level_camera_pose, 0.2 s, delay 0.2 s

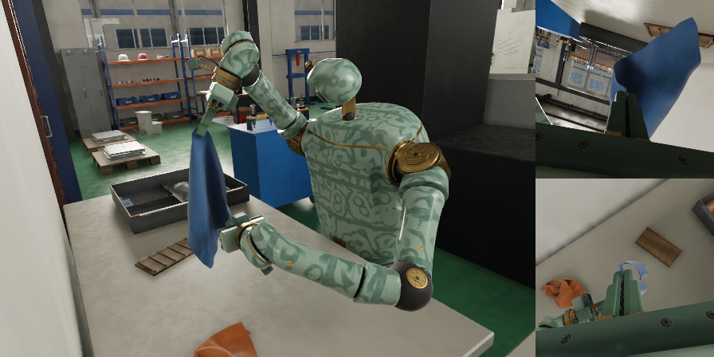R -174 158 860, -53 84 -10, -19 -1 98, 2. L -118 395 806, -41 20 89, -90 8 -44, 2. Base. Camera 570, -2 32 95, 100 7 0
R457540465447584490481499598002 L470599452459520589410508456002 B500500500

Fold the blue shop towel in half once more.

R454541464452588491477497597000 L476596448449531580421519442000
